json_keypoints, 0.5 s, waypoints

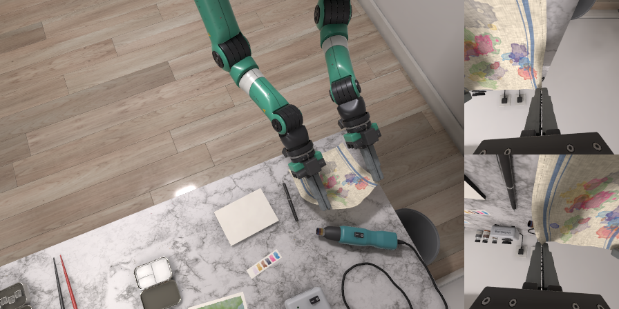R 610 -86 88, 88 9 -46, -10 100 2, 2. L 595 79 89, 88 7 -46, -9 100 -2, 1. Base. Camera 691 -378 989, -31 13 -94, 38 92 0
{"right": {"points": [504.0, -97.4, 142.9, 611.1, -97.0, 87.6, 609.0, -75.4, 88.0]}, "left": {"points": [488.8, 70.7, 144.2, 594.0, 89.9, 88.6, 596.0, 68.6, 89.1]}, "base": [0.0, 0.0, 0.000]}

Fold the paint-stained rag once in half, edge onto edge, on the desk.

{"right": {"points": [482.5, -91.6, 244.1, 597.0, -90.5, 206.7, 595.0, -70.5, 206.6]}, "left": {"points": [466.8, 80.2, 243.9, 579.4, 102.0, 206.8, 581.5, 79.7, 206.8]}, "base": [0.0, -0.2, 0.000]}
